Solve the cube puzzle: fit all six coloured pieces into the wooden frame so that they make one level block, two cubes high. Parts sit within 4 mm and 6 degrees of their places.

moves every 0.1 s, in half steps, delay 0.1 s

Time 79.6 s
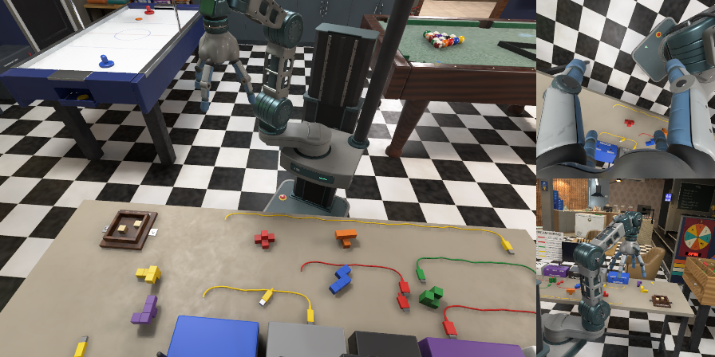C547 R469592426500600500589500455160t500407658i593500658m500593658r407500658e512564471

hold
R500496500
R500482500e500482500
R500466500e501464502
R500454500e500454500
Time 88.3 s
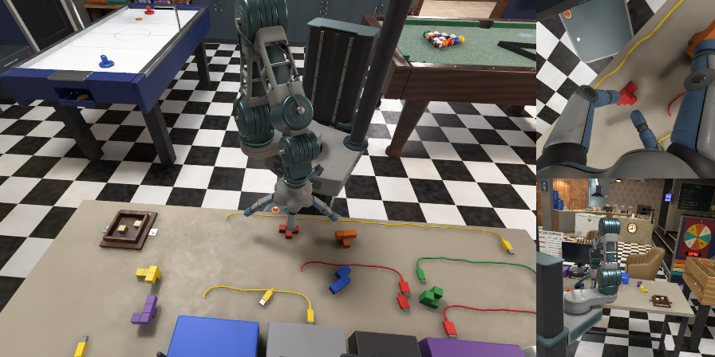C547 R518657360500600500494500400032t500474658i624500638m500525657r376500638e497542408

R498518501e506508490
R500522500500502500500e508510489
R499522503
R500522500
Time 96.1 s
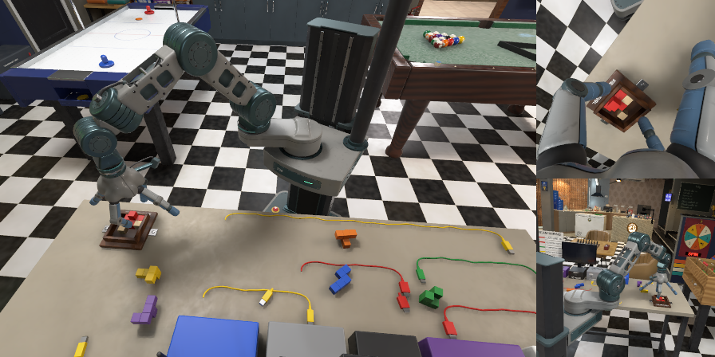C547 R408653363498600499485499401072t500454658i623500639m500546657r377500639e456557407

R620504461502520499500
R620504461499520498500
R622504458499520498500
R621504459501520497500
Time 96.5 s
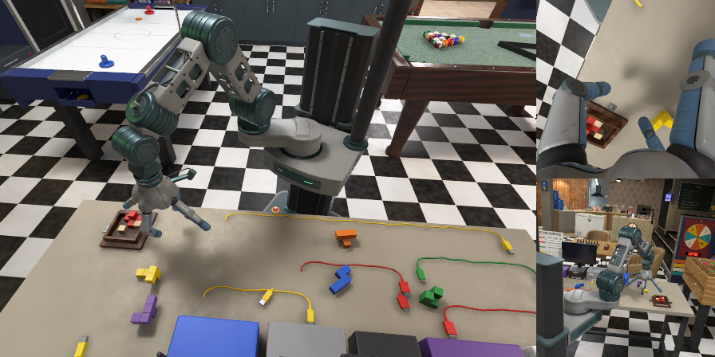C547 R434653355498600499470499404073t500454658i624500638m500546658r376500638e469551406

R622506460501520497500
R621506459499520498500
R622506460499520498500
R622504460501520497500
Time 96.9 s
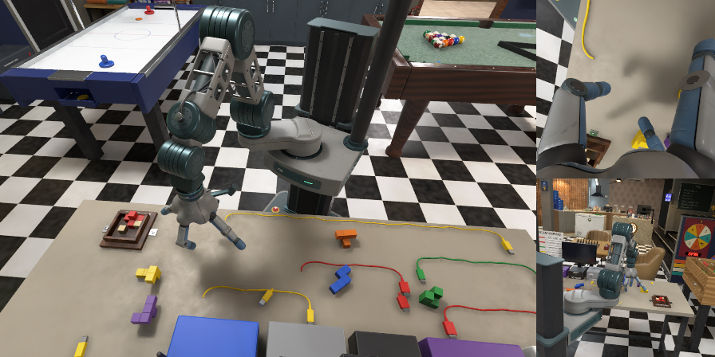C547 R460655346498600500456499410073t500454658i624500638m500546658r376500638e479547402

R621504459501520497500
R621504459499520498500e539502468
R622506460499520498500e539506468
R622506460499520498500
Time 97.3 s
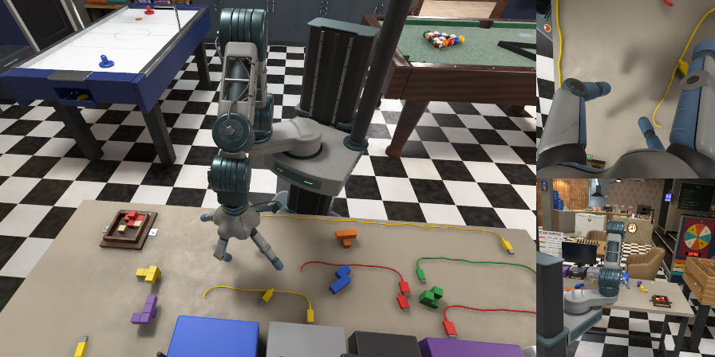C547 R486656338499600500443499418073t500454658i624500638m500546658r376500638e489546396

R621506459499520498500
R621506459499520498500
R622504460499520498500
R621504459499520498500
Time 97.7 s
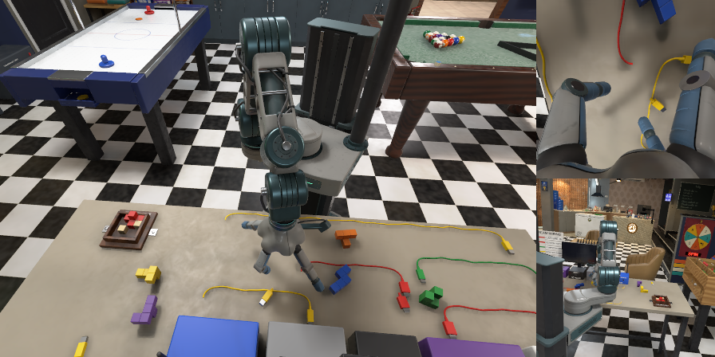C547 R512657329499600500431499428073t500454658i624500638m500546658r376500638e499548387

R621504459499520498500
R618506462500518500500
R608510465500516500500
R594516468499516498500
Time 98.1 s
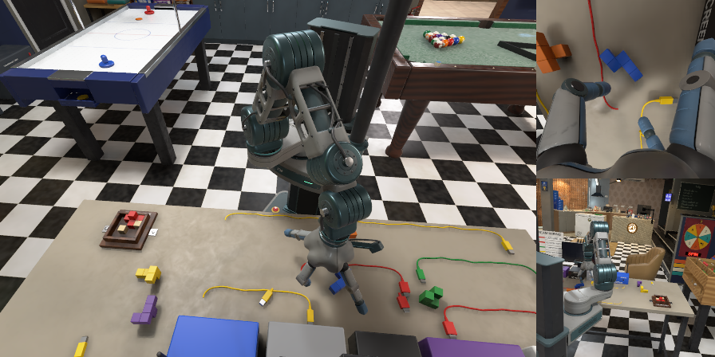C547 R538658321499600500421499439073t500454658i624500638m500546658r376500638e512551376

R566520479499512498500
R538522487499506498500
R515516494
R504506498
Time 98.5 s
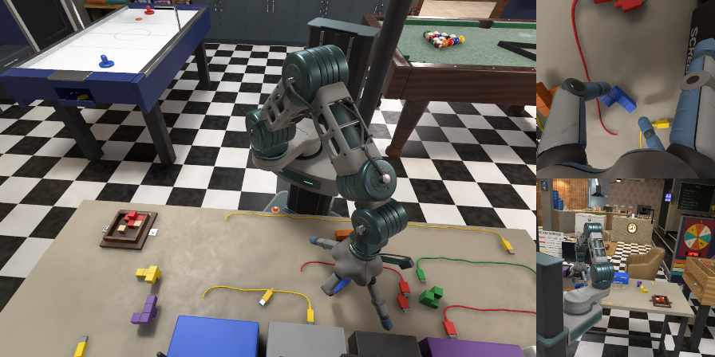C547 R551662317500600501417500445073t500454658i624500638m500546658r376500638e522555368

hold
hold
hold
hold
R496512502e496510500
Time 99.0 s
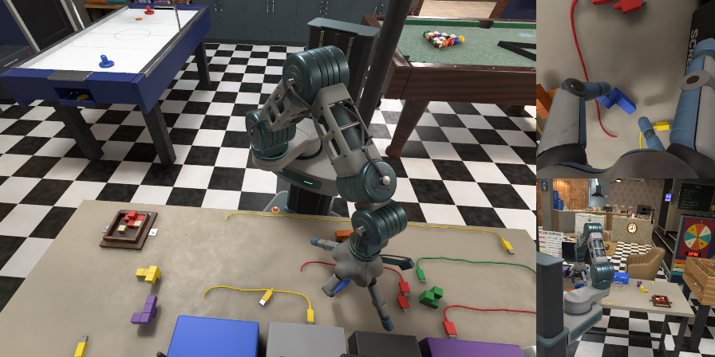C547 R551663316500600500417500445073t500454658i624500638m500546658r376500638e522555367

R495526503
R496532502
R500528500
R500518500
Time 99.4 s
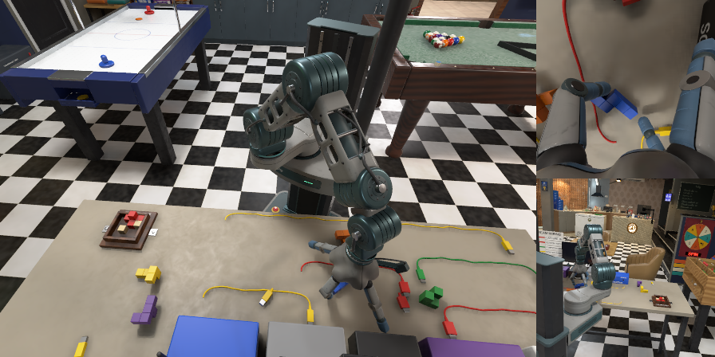C547 R550668317500600500417500445073t500454658i624500638m500546658r376500638e522557366

hold
hold
hold
Rt500506500m500495500
hold
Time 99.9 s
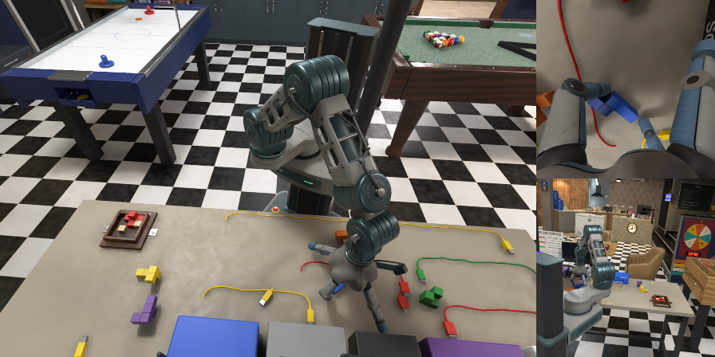C547 R550669317500600500417500445072t500454658i624500638m500546658r376500638e523558365

Rt500506500m500495500
R500500500500502500500t500506500m500495500
Rt500506500m500495500
Rt500506500m500495500
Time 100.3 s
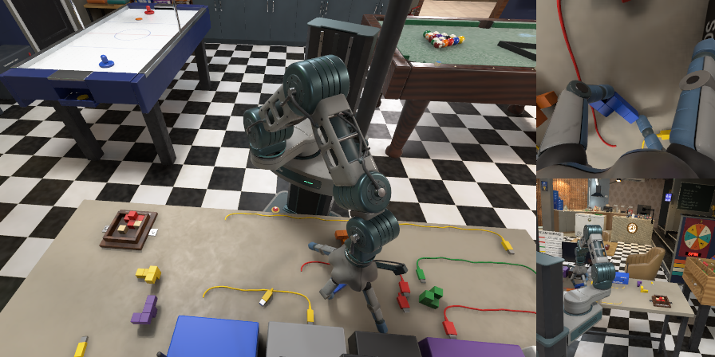C547 R550669317500600500416500445058t500462658i624500638m500540658r376500638e523558365

Rt500502499m500498499
Rt500504498i498500502m500493498r502500502
R500490500i496500504r504500504
R498472501t500505498i494500505r506500505
R480460506t500504499i495500505m500493498r505500505
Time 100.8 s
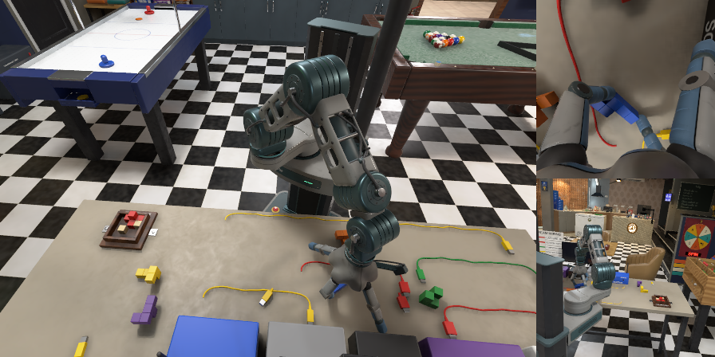C547 R550669317500600500416500445055t500464657i623500640m500539658r378500640e523558366

R448458514
R416466522500502500500i495500504r505500504
R391478529500506500500i497500502r502500502
R379486532500510500500
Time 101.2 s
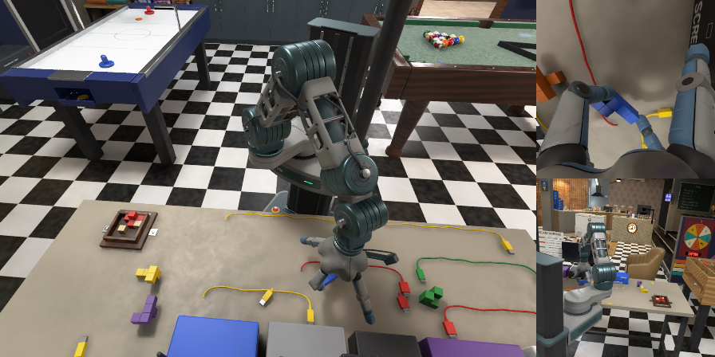C547 R540661319500600500416500446055t500464657i617500644m500539657r383500644e515553372

R375490533500512500500i499500501
R373492533501516502500i496500503
R373492534503520501500
R375492533503524501500i499500501
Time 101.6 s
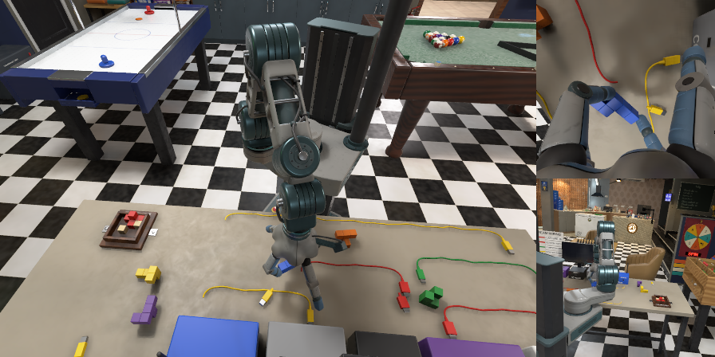C547 R513658326500600499412500453055t500464657i614500646m500539657r384500645e501549382

R376492534501526502500
R376490534500530500500
R373490533500534500500i502500498
R373492533501538502500e451506531
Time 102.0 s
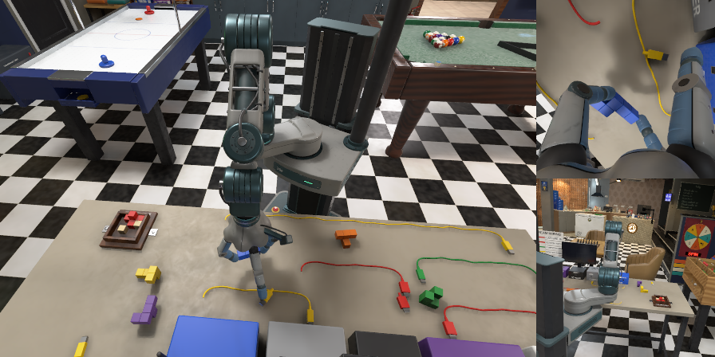C547 R486656333500600500404500471055t500464657i613500647m500539657r384500645e490547391

R375492533501540502500
R376492534500544500500
R374492531500546500500
R375492533501550502500
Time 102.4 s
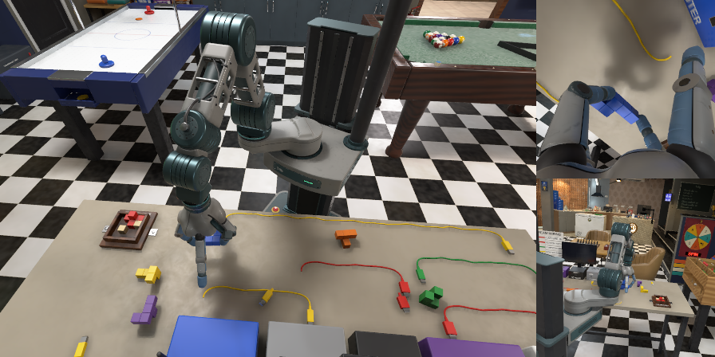C547 R459654340500600500400500501055t500464657i615500646m500539657r384500645e479548396

R375490533501554502500
R376492534500558500500
R375492533498562501500
R375492533499564503500
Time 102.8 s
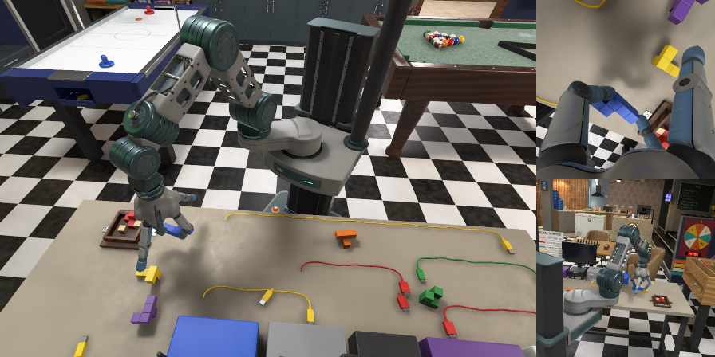C547 R432653347501600500408501540055t500464657i615500646m500539657r384500645e468551398

R375492533501566502500e440534502
R375492533501570502500e436542500
R373492533501576502500
R378492531499578503500
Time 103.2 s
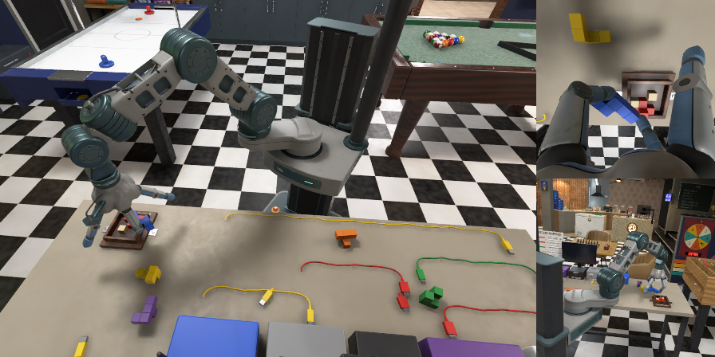C547 R405651354501600500439500579055t500464657i615500646m500539657r384500645e455559398

R382494529499576503500
R397502528498568501500
R420516520498554501500
R449528511501534502500
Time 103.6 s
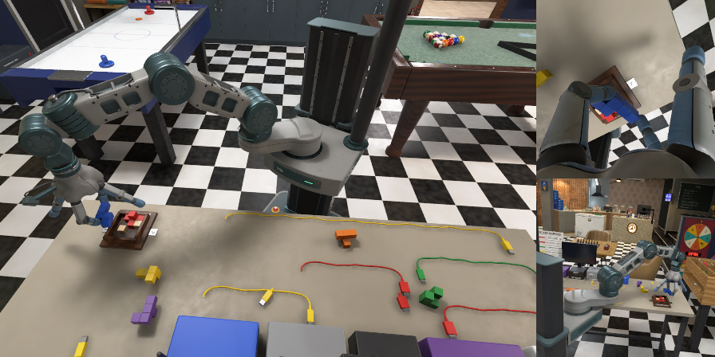C547 R380650361501600500491500600055t500464657i615500646m500539657r384500645e441572396

R477540503501516502500
R495548498
R499548498
R499534498
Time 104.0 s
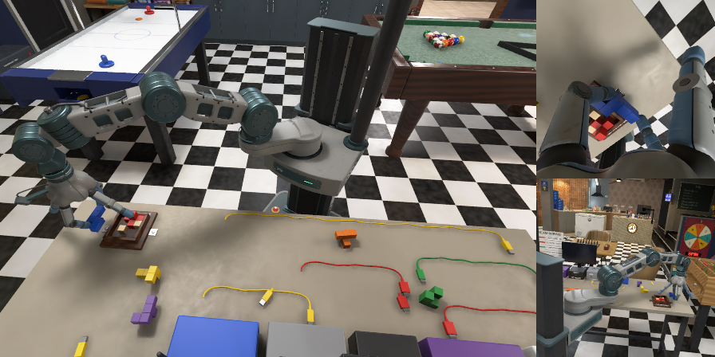C547 R373658363501600500508500600055t500464657i615500646m500539657r384500645e436581394

R501516497
R502502499
hold
hold
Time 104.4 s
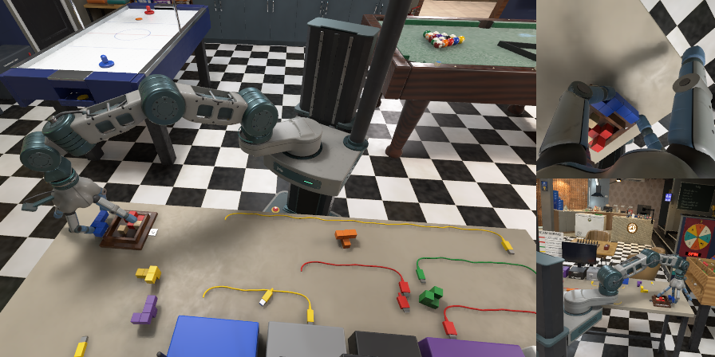C547 R373663363501600500507500600055t500464657i615500646m500539657r384500645e436582394

R502500499
R504500500501498497500
R506500499500498496500
R506502499500498496500
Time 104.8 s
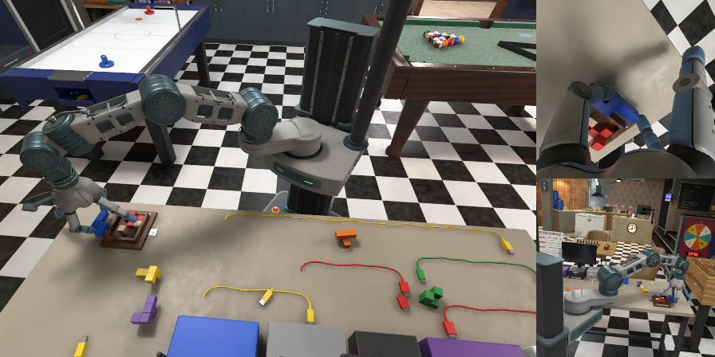C547 R374663363502600500506500600055t500464657i615500646m500539657r384500645e436582394

R506500499
R506498499501498497500
R506490499
R506486499499500498500
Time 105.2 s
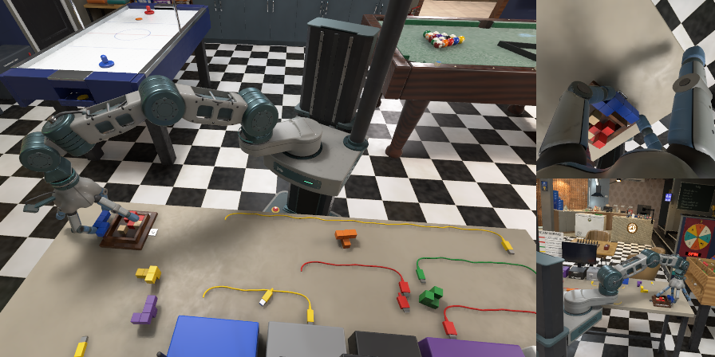C547 R375663362504600500505499600055t500464657i615500646m500539657r384500645e436583394

R511482499499500498500
R513482500
R515484499
R518486500
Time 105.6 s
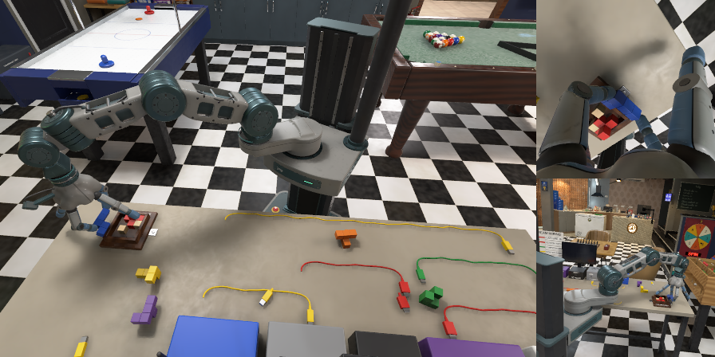C547 R377659362505600500505500600055t500464657i615500646m500539657r384500645e437580394

R518488500
R518492500501500497500
R520494499
R521498498e509486509
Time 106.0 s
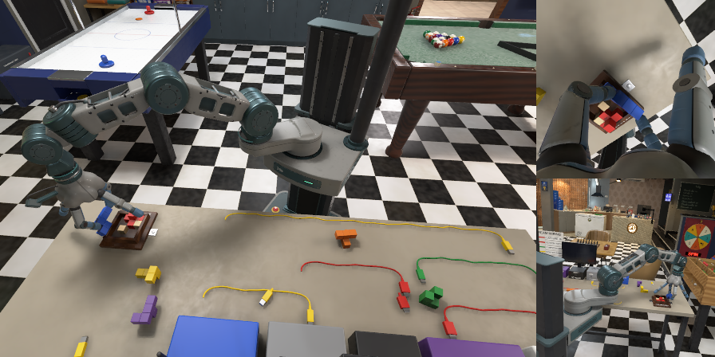C547 R381657362505600500505499600055t500464657i615500646m500539657r384500645e439575395

R521500498
R518502500
R511502499
R506498499
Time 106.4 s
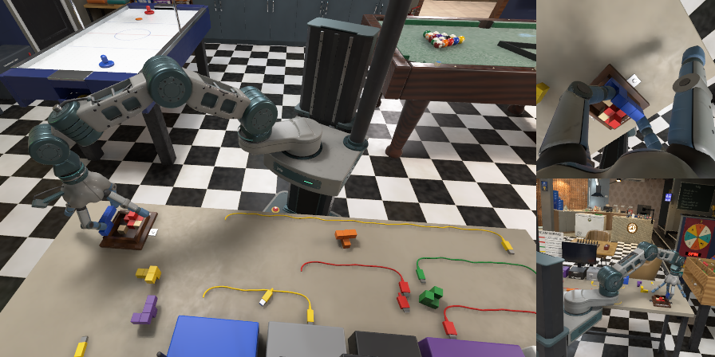C547 R385657362506600500505499600055t500464657i615500646m500539657r384500645e441572396

R500484500
R504468500
R529466498499500503500
R553474497500500504500
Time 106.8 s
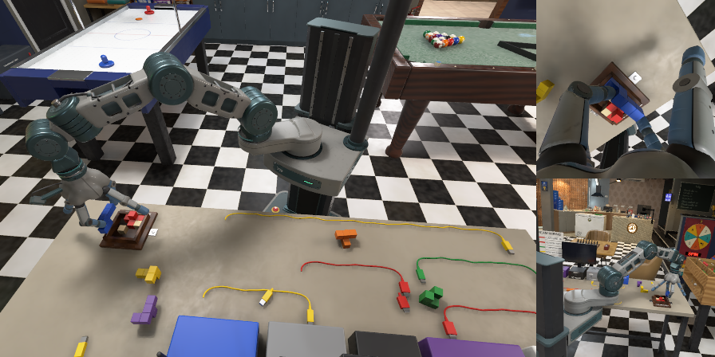C547 R386652362505600500505499600055t500464657i615500646m500539657r384500645e442570397

R572488496501500506500
R577506495501500506500
R561518499
R537522501501500502500
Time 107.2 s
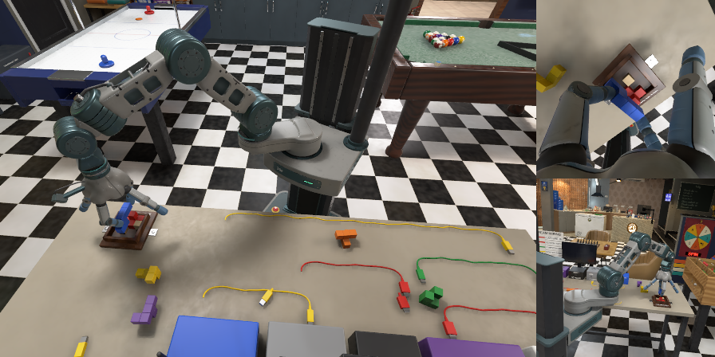C547 R401652361501600500505500600055t500464657i615500646m500539657r384500645e453558399

R514514501
R504504500
hold
hold
R502508499499502503500
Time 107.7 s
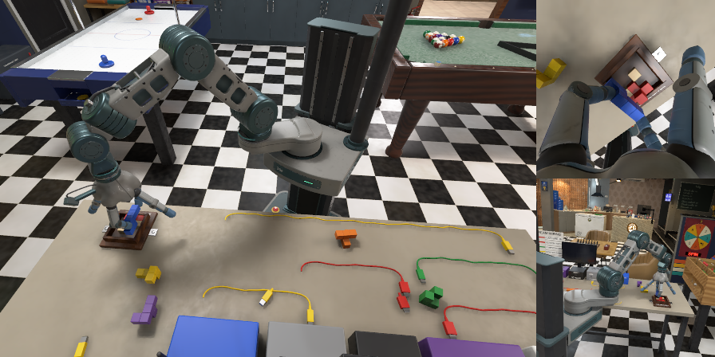C547 R404654361500600501505499600055t500464657i615500646m500539657r384500645e456556399

R504514498498504505500
R502514499500504504500
R500510500
R500510500
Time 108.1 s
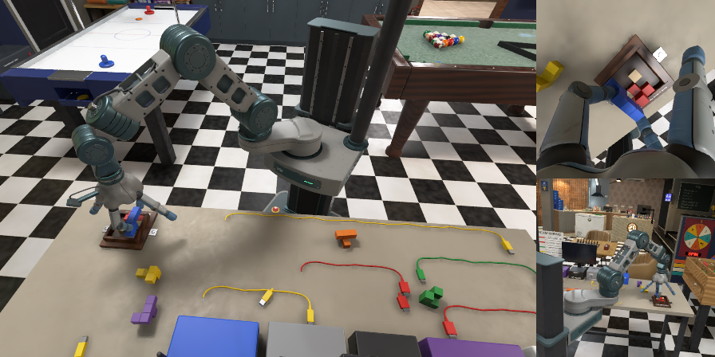C547 R404656361498600500507500600055t500464657i615500646m500539657r384500645e457556398

R500510500
R500512500
R500516500
R500518500
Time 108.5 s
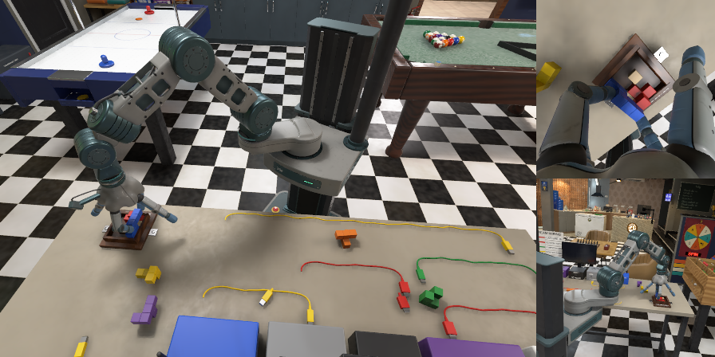C547 R404659361497600501508500600055t500464657i615500646m500539657r384500645e456557398

R500518500
hold
hold
R500500500
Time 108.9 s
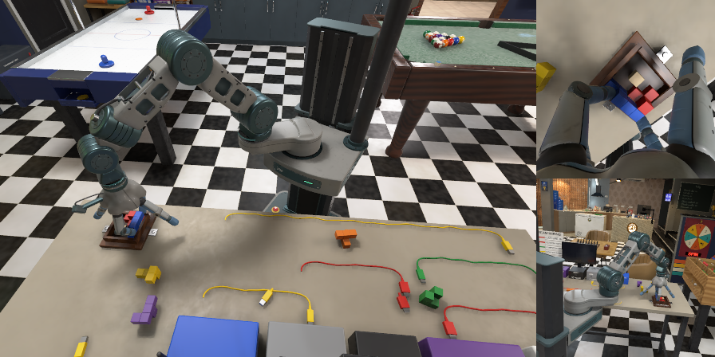C547 R404662361498600501508500600055t500464657i615500646m500539657r384500645e455558397

hold
Rt500503500m500494499
Rt500501500m500498500
Rt500499500m500501500
R500498500t500497500m500503500
Rt500495500m500505500
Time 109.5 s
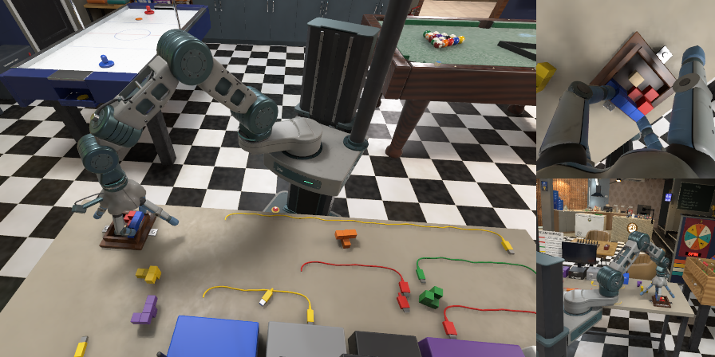C547 R404662361497600500508500600057t500463658i615500646m500540658r384500645e455558397

R500496500t500493500i504500496m500506500r496500497
R500496500i507500495m500503500r494500495
R500488500r494500495
R500480500i506500495m500499500r495500495
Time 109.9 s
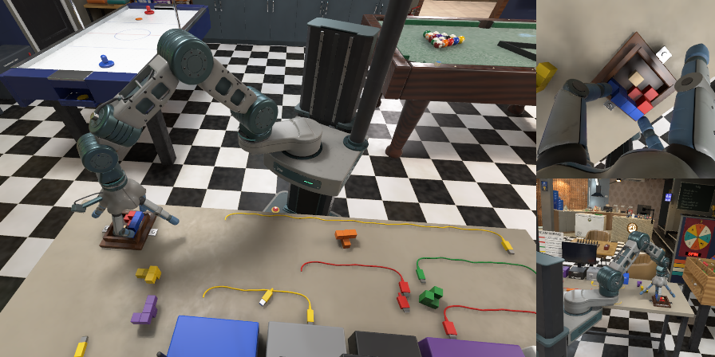C547 R404661361497600500508500600069t500456658i619500643m500545658r381500642e455558397

R500476500
R500478500t500501500i503500497
R500486500r498500498
Rr499500499
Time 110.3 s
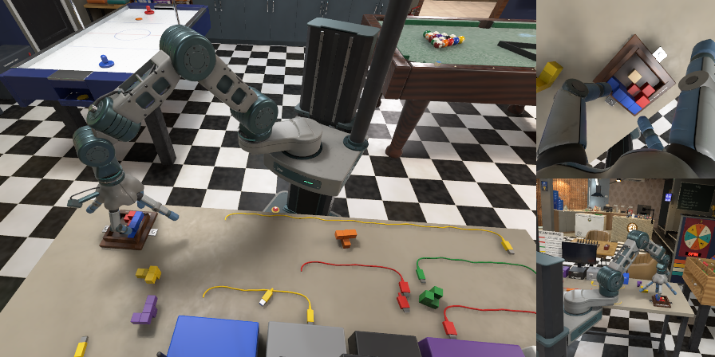C547 R404656361497600500508500600069t500456658i623500639m500544658r377500639e457556398

hold
hold
R503484494500494500500t500513500m500487500
R509472486500484500500
R519472472500466500500t500513500m500487500
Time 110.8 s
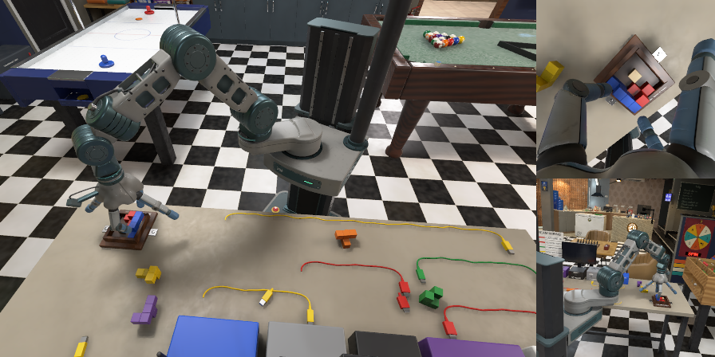C547 R404655360497600500506500600064t500459658i624500638m500542658r376500638e457556398

R527484456499446503500t500504499m500495499
R534494441500428504500t500511496i498500502m500484494r503500503e518500486
R541500433498416505500t500504499i500500499m500495499r500500499
R544504429497412504500t500511496i498500502m500484494r503500503
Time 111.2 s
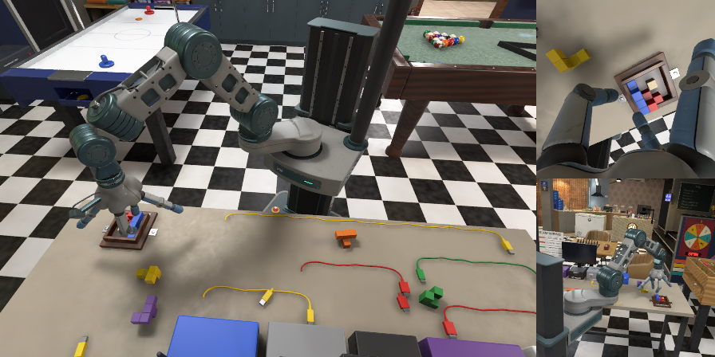C547 R410651351496600499469500595038t500472657i624500638m500529657r376500639e461555396

R544506429496412502500t500498502i501500499m500503503r499500498
R544508429496412502500t500503499i499500500m500495498r501500500
R540510431496414502500t500495502i501500499m500506503r498500498
R535512438496424502500t500497501m500505502
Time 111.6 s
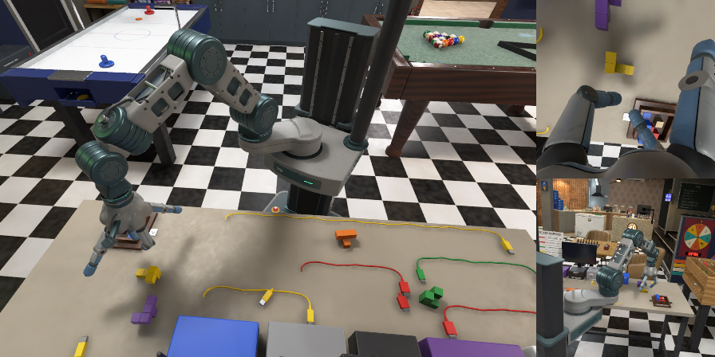C547 R419652336496600494417500556025t500477656i623500639m500521655r377500639e463556390

R530516450496438502500
R522520464496456500500
R513522477497472499500m500501501
R506514490497486499500
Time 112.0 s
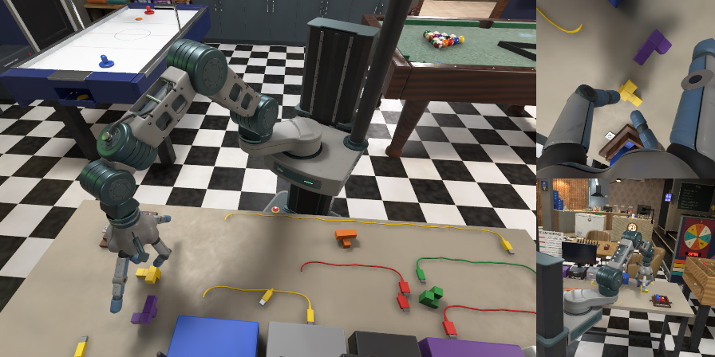C547 R426656325499600490401500511032t500474657i624500638m500525657r376500638e464559385

hold
R498500501500500500500
hold
R500500500
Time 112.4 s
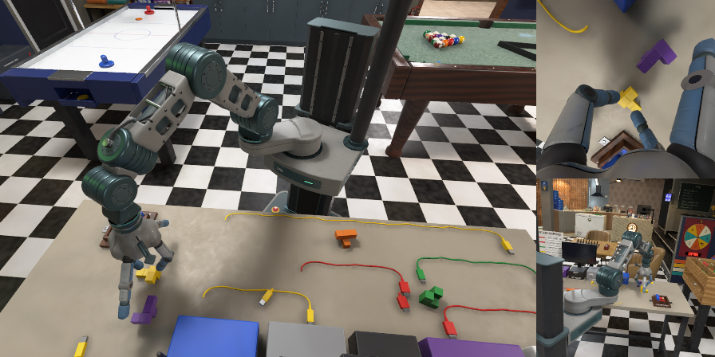C547 R427657324500599489400500505032t500474657i624500638m500526658r376500638e463560384

R501500502
R501508502
R498518501
R498522501
